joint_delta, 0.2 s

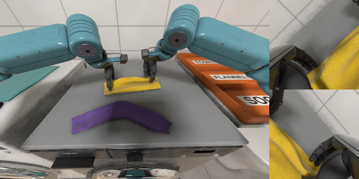R joints 123 28 -76 101 69 -86 58, 636 -67 39, 2 0 -100, 97 24 2, 36, tips 15 21 125, 21 71 125, 4 72 125. L joints 126 31 -83 107 68 -94 79, 619 109 20, -1 0 -100, -99 -11 1, 71, tips 15 -4 124, 21 -90 125, 4 -90 125. Torso joints 55. Base. Head 0 40. Camera 282 0 259, 76 0 -65, 0 -100 0

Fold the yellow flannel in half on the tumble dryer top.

R494503502495493518484478t501512497i500493498m500495499 L499501499502498501501499t500499500i500500500m500499500 B500500500 E501500
